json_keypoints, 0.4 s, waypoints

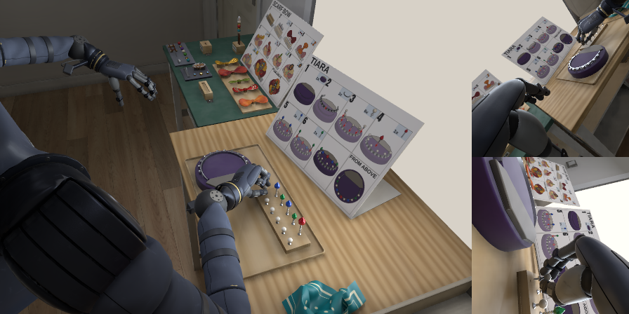R 571 -122 48, 63 -39 -67, 75 52 41, 4, tips 16 37 124, 24 55 125, 6 57 125, -10 41 61, -21 40 55. L 547 365 145, 15 -31 -94, -41 84 -35, 96, tips 15 12 123, 21 -106 124, 4 -106 125, -13 -107 122, -28 -104 102. Base. Camera 7 -477 738, 59 47 -66, 63 -78 1
{"right": {"points": [495.0, -75.5, 128.5, 562.2, -128.3, 43.4, 580.1, -115.8, 53.2], "thumb": [15.7, 37.1, 123.8], "index": [24.0, 54.9, 125.2], "middle": [6.3, 57.2, 124.6], "ring": [-9.6, 41.3, 60.7], "little": [-21.3, 40.3, 55.2]}, "left": {"points": [529.5, 403.0, 257.7, 523.5, 414.4, 125.1, 570.9, 316.4, 165.2], "thumb": [15.0, 12.0, 123.1], "index": [21.1, -105.7, 124.2], "middle": [4.0, -106.2, 125.3], "ring": [-12.6, -106.9, 121.5], "little": [-28.2, -104.4, 102.2]}, "base": [0.0, 0.0, 0.000]}

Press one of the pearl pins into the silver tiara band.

{"right": {"points": [484.5, -69.1, 110.5, 562.8, -127.3, 39.9, 576.7, -116.2, 49.0], "thumb": [15.3, 39.3, 123.5], "index": [23.7, 53.7, 124.8], "middle": [6.2, 55.8, 124.3], "ring": [-9.6, 41.3, 60.5], "little": [-21.0, 40.0, 55.4]}, "left": {"points": [529.4, 403.0, 257.7, 523.5, 414.5, 125.1, 570.8, 316.5, 165.2], "thumb": [15.0, 11.9, 123.1]}}
